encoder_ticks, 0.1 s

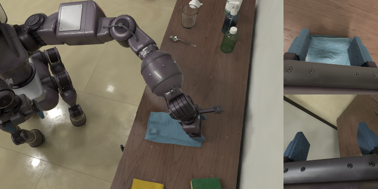R joints 135 35 -54 112 -83 112 -72, 588 75 955, 0 0 -100, 0 100 0, 94. L joints -39 130 72 58 -95 62 62, 870 623 836, 29 39 -87, 79 -61 -1, 76. Torso joints 11. Camera 1108 295 1691, -48 20 -85, 47 88 -5
3581,2442,1431,3319,1101,3327,1225,94,1602,3527,2870,2703,964,2748,2749,76,11

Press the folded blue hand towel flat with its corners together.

3585,2442,1432,3318,1102,3329,1225,94,1648,3485,2887,2816,878,2800,2821,76,9
